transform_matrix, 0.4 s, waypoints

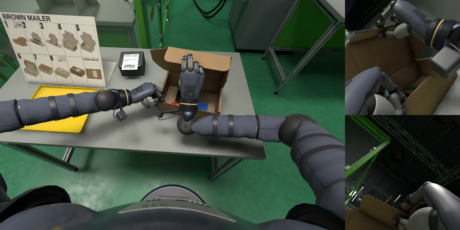R 559 -18 1037, 100 -1 5, -5 0 100, 0, tips 20 41 123, 22 53 125, 7 53 125, -10 43 56, -22 42 51. L 494 69 877, 13 -60 -79, -58 60 -55, 0, tips 21 -44 81, 17 -50 125, 6 -44 74, -10 -40 66, -22 -39 60. Camera 118 4 1389, 52 3 -85, 6 -100 0
right matrix: 0.012 -0.054 0.998 0.559 1.000 0.002 -0.012 -0.018 -0.001 0.999 0.054 1.037; gripper: 0.000; thumb: 0.020 0.041 0.123; index: 0.022 0.053 0.125; middle: 0.007 0.053 0.125; ring: -0.010 0.043 0.056; little: -0.022 0.042 0.051
left matrix: -0.805 -0.579 0.130 0.494 -0.528 0.598 -0.602 0.069 0.271 -0.553 -0.788 0.877; gripper: 0.000; thumb: 0.021 -0.044 0.081; index: 0.017 -0.050 0.125; middle: 0.006 -0.044 0.074; ring: -0.010 -0.040 0.066; little: -0.022 -0.039 0.060

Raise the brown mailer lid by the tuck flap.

right matrix: 0.028 -0.054 0.998 0.563 1.000 -0.003 -0.028 -0.018 0.004 0.999 0.054 1.031; gripper: 0.001; thumb: 0.022 0.071 0.107; index: 0.021 0.041 0.120; middle: 0.003 0.030 0.109; ring: -0.011 0.043 0.056
left matrix: -0.805 -0.579 0.128 0.480 -0.527 0.599 -0.603 0.064 0.273 -0.553 -0.787 0.877; index: 0.018 -0.045 0.123; middle: 0.006 -0.043 0.075; ring: -0.010 -0.039 0.067; little: -0.022 -0.039 0.061
